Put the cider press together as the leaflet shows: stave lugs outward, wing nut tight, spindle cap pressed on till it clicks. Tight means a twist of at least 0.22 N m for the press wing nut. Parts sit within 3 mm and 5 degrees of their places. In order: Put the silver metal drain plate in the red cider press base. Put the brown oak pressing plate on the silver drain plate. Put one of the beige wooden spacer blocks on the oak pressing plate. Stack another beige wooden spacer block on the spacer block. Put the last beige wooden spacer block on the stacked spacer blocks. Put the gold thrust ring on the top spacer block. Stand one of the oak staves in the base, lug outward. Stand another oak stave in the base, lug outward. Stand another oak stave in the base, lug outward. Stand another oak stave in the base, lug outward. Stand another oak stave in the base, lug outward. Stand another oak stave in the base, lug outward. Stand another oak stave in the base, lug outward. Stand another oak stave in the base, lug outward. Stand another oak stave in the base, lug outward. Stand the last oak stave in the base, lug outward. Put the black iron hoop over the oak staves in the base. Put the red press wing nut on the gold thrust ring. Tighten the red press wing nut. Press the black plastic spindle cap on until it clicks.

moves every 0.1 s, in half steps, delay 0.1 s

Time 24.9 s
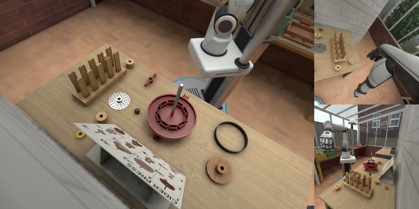C557 R484591479502600500402502479136t521485675i530648677m506649678r482650673l460647646e613531462

hold
Ri499500500m500498500
Ri497500500m500473498r500485502l500497502
Ri494500500m501437479r501441491l502469509
Ri493500499m502425446r502418458l509424494
Rm503449441r503434425l510416453
Rm502481460r502473443l505453435
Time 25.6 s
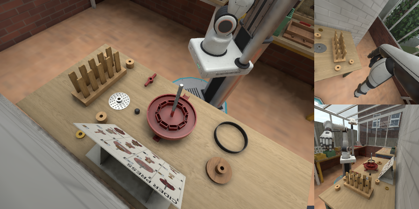C557 R484591479502600499402502480102t521484675i523645677m507571636r484570642l467583648e613531462

R500500500m501496486r501495474l502490452
Rm500499491r501500496l500501485
Ri500501500r501500493l501500494
R497502482497504498500t500506501i500496500r500501494
R489510455493508496500t500511501i500490500m500500499
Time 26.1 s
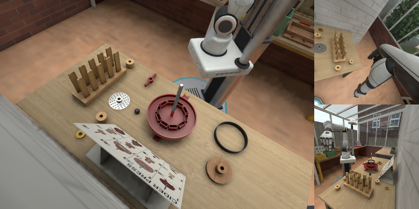C557 R484591479502600500402502480097t521484675i522643678m509562607r486557598l470555588e613531462

R485526431490512497500t500513501i500488500
R483542418490516497500t500513500i500489500
R485552415489518498500t500512500i500488500
R485558415488518500500t500512500i500489500
R487560414487518502500t500512500i500489500
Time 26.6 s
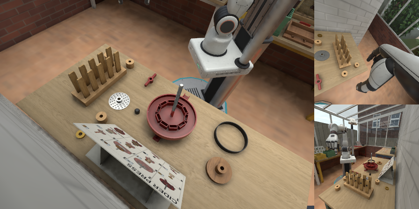C557 R480600461505599491400505492068t522504677i522625678m509562606r486557594l470555585e611531465

R486560416489516503500t500511500i500488500
R488562417489516503500t500510500i500488500
R487566419489516503500t500510500i500489500
R489566420488518505500t500510500i500495500
R489566420488518505500t500499500
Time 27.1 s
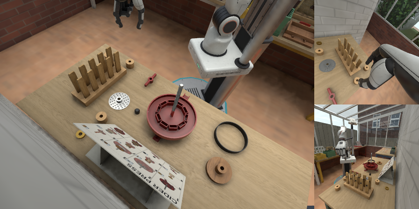C557 R476617438503598481400504507041t522522677i522606678m509562606r486557594l470555585e605530466

R491564421488516505500t500507499i500489498m500500498r500500497l500500498
R490564422488516505500t499502500i499499500m500501500r500500499l501500500
R489562427491516504500t499505500m500500501l500500501
R491562432491514504500t500501500m500500501r500500501l500500501
R490560434491514504500
